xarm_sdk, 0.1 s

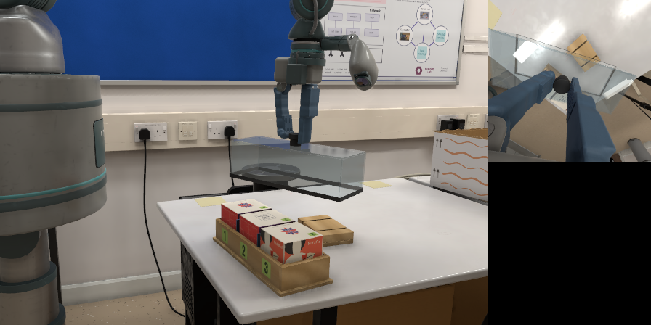R 538 -174 207, -3 1 -100, 55 -83 -3, 26. Camera 184 -911 318, 30 93 -20, 95 -31 0
arm.set_servo_cartesian([538.0, -173.9, 206.7, -178.4, 1.1, 33.6])
arm.set_gripper_position(248)

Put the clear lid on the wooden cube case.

arm.set_servo_cartesian([500.7, -213.6, 210.5, -178.4, 1.8, 23.6])
arm.set_gripper_position(0)
